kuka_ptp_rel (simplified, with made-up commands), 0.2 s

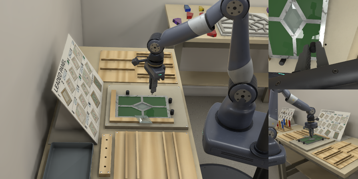R joints -4 21 102 0 57 -36, 430 26 70, 0 0 -100, 63 -77 0, 14. Torso joints 455. Base. Camera 162 1225 966, 23 -77 -60, -95 -31 4

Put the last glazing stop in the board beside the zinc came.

PTP_REL {A1 4.60, A2 -0.34, A3 1.73, A4 0.00, A5 -1.40, A6 -4.60}
GRIP(0.0)
